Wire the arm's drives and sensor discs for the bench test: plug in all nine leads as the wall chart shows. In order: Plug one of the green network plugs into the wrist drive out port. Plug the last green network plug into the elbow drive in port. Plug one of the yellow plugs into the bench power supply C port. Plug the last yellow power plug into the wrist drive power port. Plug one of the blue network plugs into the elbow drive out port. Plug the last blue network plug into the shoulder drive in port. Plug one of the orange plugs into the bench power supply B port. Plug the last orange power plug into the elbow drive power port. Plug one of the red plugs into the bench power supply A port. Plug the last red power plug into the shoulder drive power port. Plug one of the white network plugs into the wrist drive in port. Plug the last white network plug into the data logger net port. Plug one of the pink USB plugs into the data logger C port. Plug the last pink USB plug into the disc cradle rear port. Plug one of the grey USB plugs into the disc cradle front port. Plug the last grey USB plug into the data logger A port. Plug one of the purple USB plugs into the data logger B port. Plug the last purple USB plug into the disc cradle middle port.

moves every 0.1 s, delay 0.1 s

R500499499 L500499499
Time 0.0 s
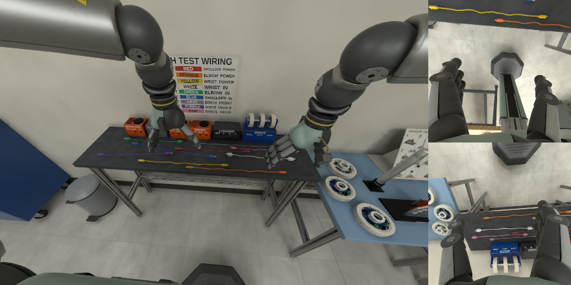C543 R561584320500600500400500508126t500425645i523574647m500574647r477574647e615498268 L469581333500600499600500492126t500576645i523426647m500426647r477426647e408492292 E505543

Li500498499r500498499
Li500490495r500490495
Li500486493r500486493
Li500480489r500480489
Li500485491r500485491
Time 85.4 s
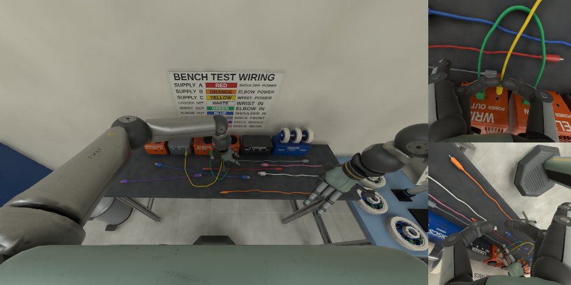C551 R599634304482598505443494418015t500483629i523600631m500516631r477596635e646551236 L512667354506598520400506502000t500511629i523413640m500494631r477412640e440574320 E500551

L500498507
L499498506501501500500
L499498506
L498499505r500500499
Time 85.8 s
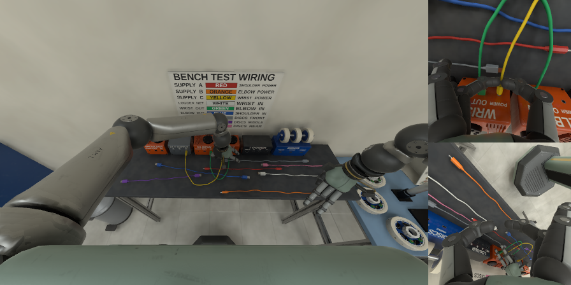C551 R599634304482598505443494418015t500483629i523600631m500516631r477596635e646551236 L512666358507598521400506502000t500511629i523413640m500494631r477412640e441573320 E500551

Lt500496498i500498499m500506496r500499499
Lm500507496
Lt500495497i500499499m500508495
hold
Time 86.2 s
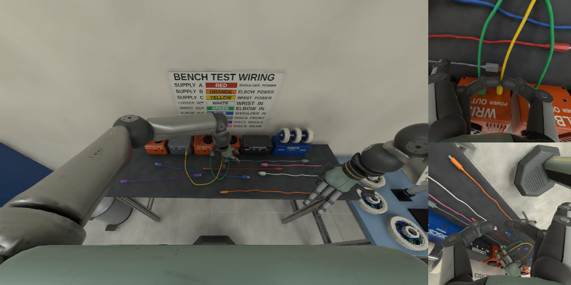C551 R599634305482598505443494418015t500483629i523600631m500516631r477596635e646551237 L512667359507597521400506503000t500511629i523411640m500494631r477412640e442573320 E500551

L498499505502499500500t500494497i500501500m500510494
L498499508503499500500i500501501r500501501
L499497509499498500500t500493496i500502501m500511493r500502501
L499496510495497499500i500503502m500512492r500503502
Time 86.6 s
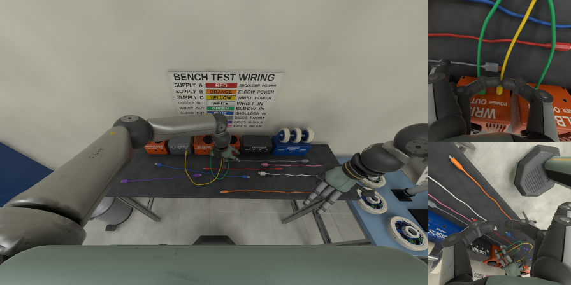C551 R599634305482598505443494418015t500483629i523600631m500516631r477596635e646551237 L512667360506597523400506502000t500511629i523412640m500494631r477412640e442573320 E500551

L498496510497501499500
L496498508501505500500t500492495i500503502m500513491r500504502
L497499505503502500500t500491495i500504502m500514491
L498498505503498500500i500504502m500515490r500504502
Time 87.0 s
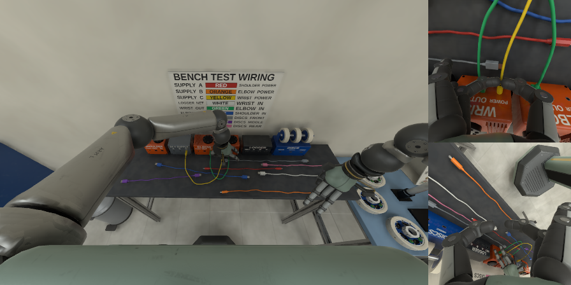C551 R599634305482598505443494418015t500483629i523600631m500516631r477596635e645551237 L512666361507598519400506504000t500511629i523415642m500494631r477415642e443573320 E500551

L498498506502497500500t500490494i500504502r500504502
hold
Li500503502m500516489r500504502
hold
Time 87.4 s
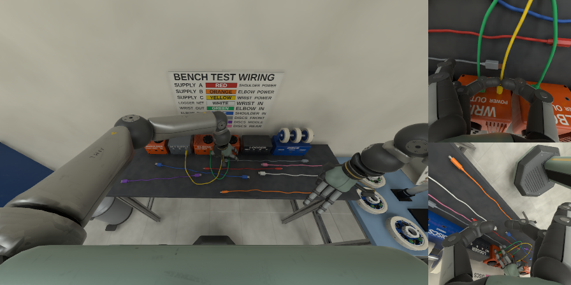C551 R599634305482598505443494418015t500483629i523600631m500516631r477596635e646551237 L512667361507598521400506502000t500511629i523419644m500494631r477420644e443573321 E500551

L498498505
L498498503
L498498501
L498499498
L498499496
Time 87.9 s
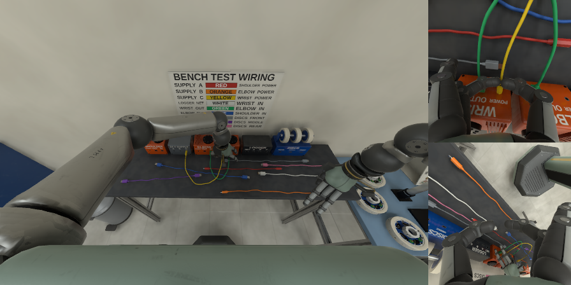C551 R599634305482598505443494418015t500483629i523600631m500516631r477596635e645551237 L512666360507597521400506502000t500511629i523421645m500494631r477422645e442573320 E500551

hold
Lt500493496m500512493r500501500
Lt500494497m500510494
Lt500493496m500512493
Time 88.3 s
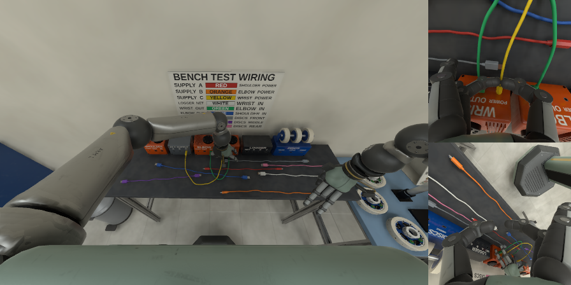C551 R599634304482598505443494418015t500483629i523600631m500516631r477596635e646551236 L512666359507597521400506502000t500511629i523421645m500494631r477423645e442573320 E500551

L499499498i500499499m500512492
Lt500496497i500494496m500507494r500493497
Lt500502499i500487492m500498498r500483491
Lt500506500i500486492m500491499r500477486
Lt500506500i500487491m500490500r500481487
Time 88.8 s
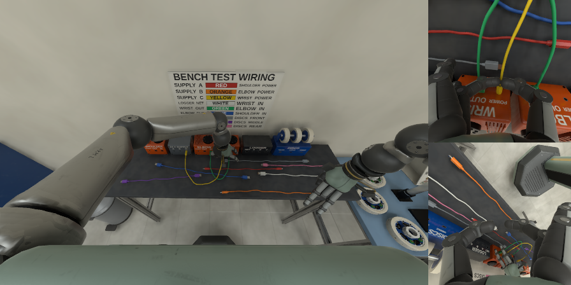C551 R599634304482598505443494418015t500483629i523600631m500516631r477596635e646551236 L512666359506597521400506502000t500511629i523416642m500493631r477416642e442573320 E500551

Lt500505501i500488491r500490492
Lt500503500i500490492m500496500r500496496
Lt500501500i500494495m500499500
L499498499i500497498
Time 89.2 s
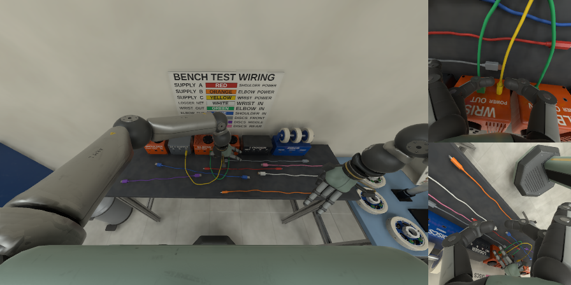C551 R599634304482598505443494418015t500483629i523600631m500516631r477596635e646551236 L512666359507597521400506502015t500517629i523400631m500484631r477399630e442573320 E500551

L499491498499500500500
L500483496497501500500
L503476485497506500500e499484504
L508472474498511500500e499474506
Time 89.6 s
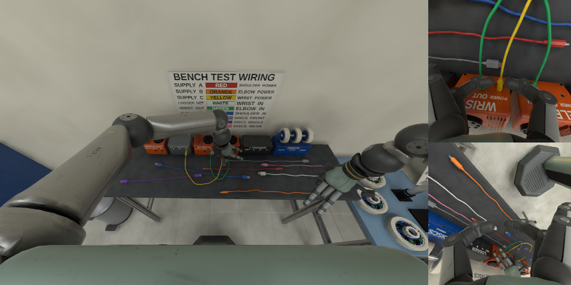C551 R599634304482598505443494418015t500483629i523600631m500516631r477596635e646551236 L512663359507598519400506502015t500517629i523397629m500484630r477398629e442571320 E500551

L510476470499515501500e501475505
L510483471499518501500
L510490476499519500500
L509494483500518500500
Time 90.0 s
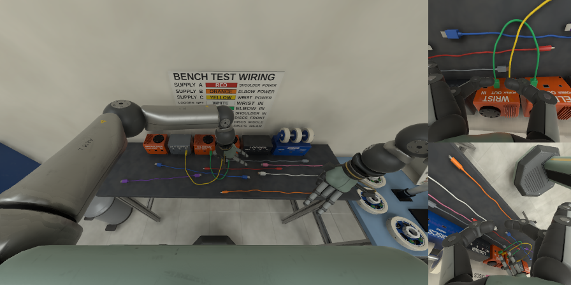C551 R599633304482598505443494418015t500483629i523600631m500516631r477596635e646551236 L516653347510598516403506524015t500517629i523397629m500484630r477398629e441562322 E500551

L509497486500518500500
L509498487500519500500
L508499489500519500500
L508499490500519500500
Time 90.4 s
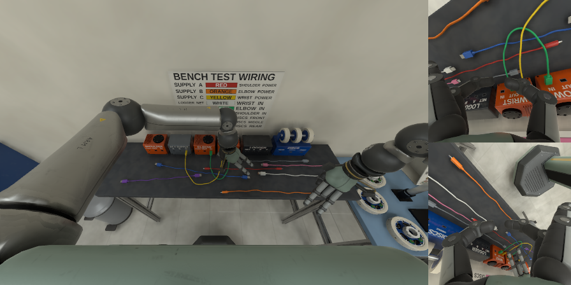C551 R599634304482598505443494418015t500483629i523600631m500516631r477596635e646551236 L521652341514598513413506549015t500517629i523397629m500484630r477398629e441561322 E500551

L508500490499519500500
L508501491499518500500
L508501492500518500500
L508501492500519500500
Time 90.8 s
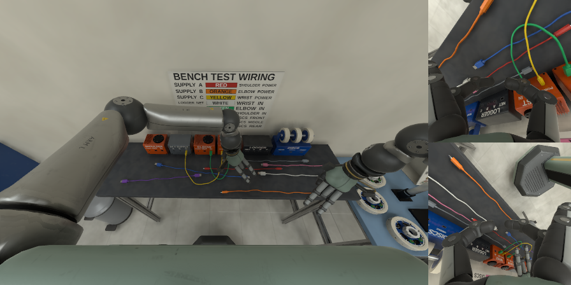C551 R599634304482598505443494418015t500483629i523600631m500516631r477596635e646551236 L525652337516598508431506572015t500517629i523397629m500484630r477398629e443560322 E500551

L508502492500519500500
L508504493500518499500
L508506494500518499500
L508508495500519500500
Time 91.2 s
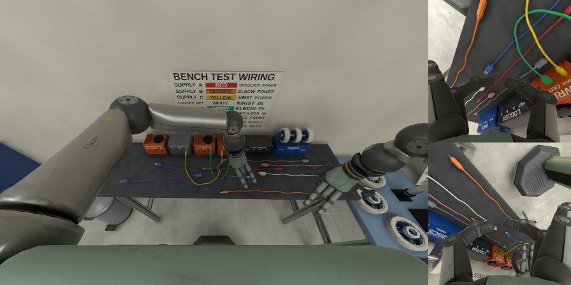C551 R599634304482598505443494418015t500483629i523600631m500516631r477596635e645551236 L529653334518598503454506589015t500517629i523397629m500484630r477398629e446560322 E500551

L508511496500519500500e517498499
L508513497500518500500e516500498
L507515498501517500500
L507516498501517500500
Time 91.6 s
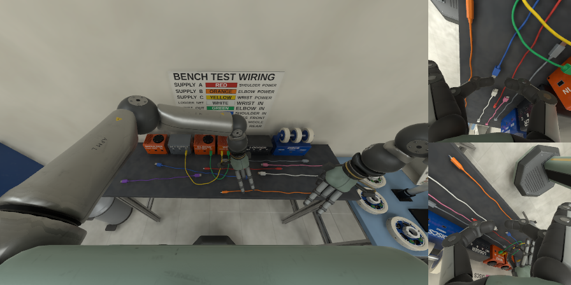C551 R599634304482598505443494418015t500483629i523600631m500516631r477596635e645551236 L533658332518598497480506598015t500517629i523397629m500484630r477398629e452559322 E500551

L505511499500513500500
L502505499500507500500
L501503499500504499500
hold
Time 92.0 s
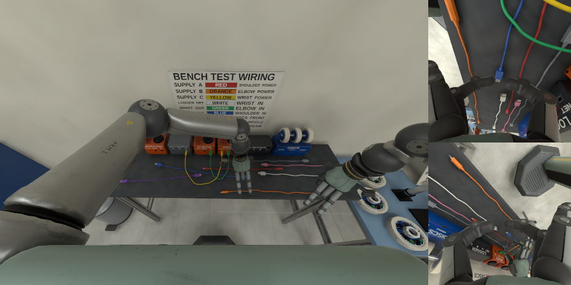C551 R599633304482598505443494418015t500483629i523600631m500516631r477596635e645551236 L535664332517598494500506600015t500517629i523397629m500484630r477398629e457561321 E500551

hold
hold
L499506498500503500500
L499514498500506501500
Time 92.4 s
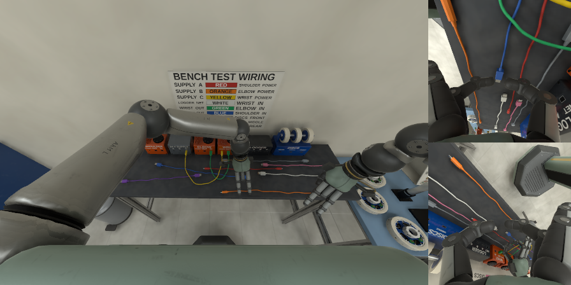C551 R599633304482598505443494418015t500483629i523600631m500516631r477596635e645551236 L535664332518598494501506600015t500517629i523397629m500484630r477398629e457561321 E500551

L500520498500507501500
L500522499501506500500
L499518499
L498511499500501500500
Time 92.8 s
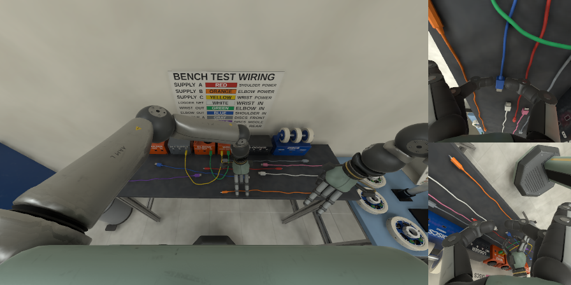C551 R599633304482598505443494418015t500483629i523600631m500516631r477596635e645551236 L536672332516598492511506599015t500517629i523397629m500484630r477398629e461566319 E500551

L499504499
L499502498t500501501
hold
hold
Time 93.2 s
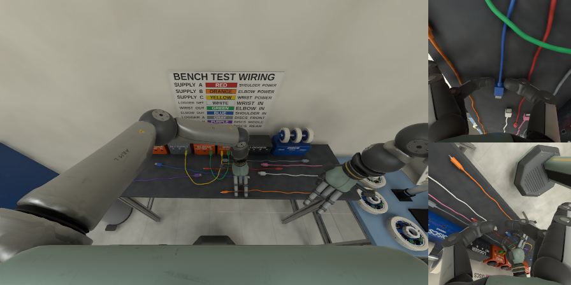C551 R599633304482598505443494418015t500483629i523600631m500516631r477596635e646551237 L536675332516598492511506599015t500516628i523397629m500484630r477398629e462567319 E500551

L500501498t500498501m500503500
Lt500496501m500505500
hold
Lt500497501m500505500
Lt500498501m500505500
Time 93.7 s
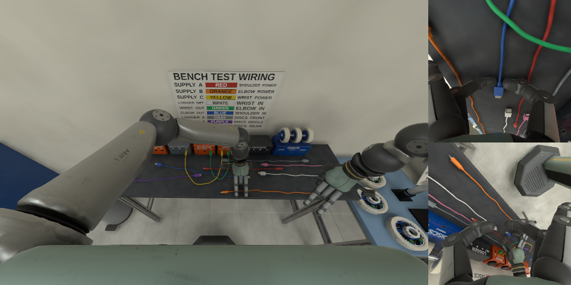C551 R599633304482598505443494418015t500483629i523600631m500516631r477596635e645551236 L536675332516598492511506599008t500514628i523397629m500488630r477398629e462567319 E500551

Lt500498501
Lt500497501m500505500
Lt500501501m500501500
L499501498t500498499i500501501m500506497r500502502
Lt500494497i500505504m500512493r500505504
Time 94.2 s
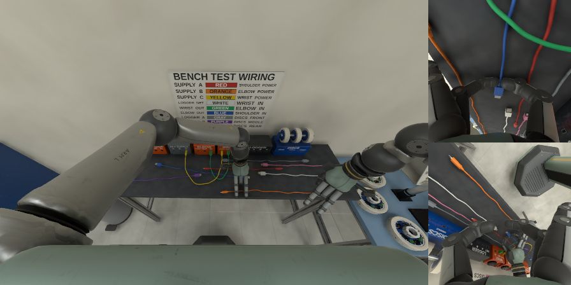C551 R599633304482598505443494418015t500483629i523600631m500516631r477596635e646551237 L536675332516598492511506599002t500512628i523397629m500492631r477398629e462567319 E500551

Lt500492495i500508506m500515490r500506505
Lt500492496m500514491r500506505
Lt500492496i500506505r500506505
Li500506505r500507505
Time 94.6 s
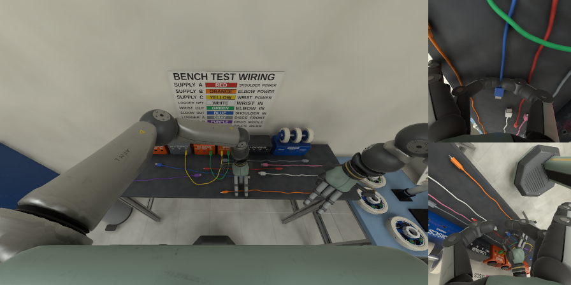C551 R599633304482598505443494418015t500483629i523600631m500516631r477596635e645551236 L536675332516598492511506599000t500511627i523402633m500494630r477404634e462567319 E500551

Lr500507504
Lt500492496i500506505r500507504
Lr500507504
Li500507505r500507504
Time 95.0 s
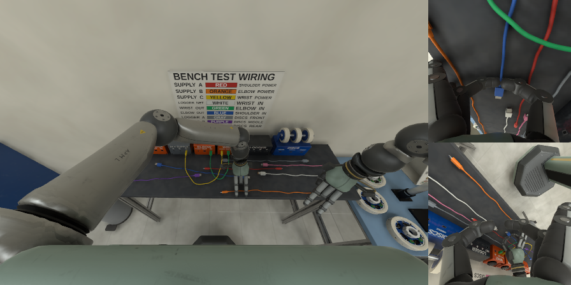C551 R599633304482598505443494418015t500483629i523600631m500516631r477596635e645551236 L536675332516598491511507599000t500511628i523403634m500494630r477412639e462567319 E500551

Li500508506r500507504
Li500496497r500496497
Li500493494m500514491r500491494
Li500493493
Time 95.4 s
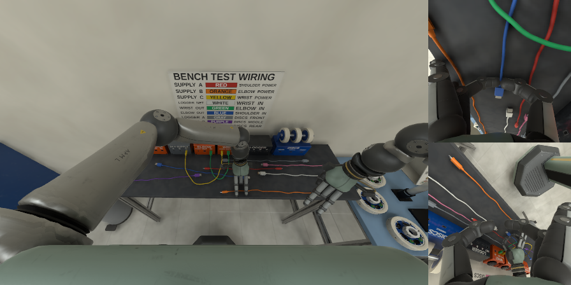C551 R599633304482598505443494418015t500483629i523600631m500516631r477596635e646551237 L536675332516598491512507599000t500510628i523403634m500494630r477414640e463567319 E500551

Li500493493r500491494
Li500495496r500491494
Li500497498r500492494
Li500499499r500493494
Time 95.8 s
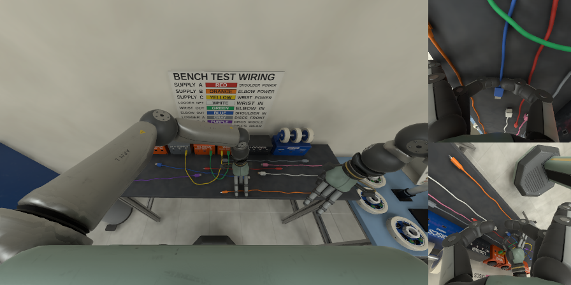C551 R599633304482598505443494418015t500483629i523600631m500516631r477596635e646551237 L536675332516598492512506599000t500510627i523399630m500494630r477402633e462567319 E500551

Li500501501
hold
hold
L499492499
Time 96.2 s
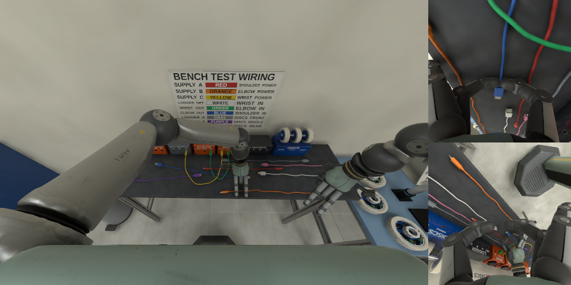C551 R599633304482598505443494418015t500483629i523600631m500516631r477596635e645551237 L536675332516598492512506599000t500510627i523399631m500494630r477397628e462567319 E500551

L499481499
L499467499
L499457498500500499500
L500451499
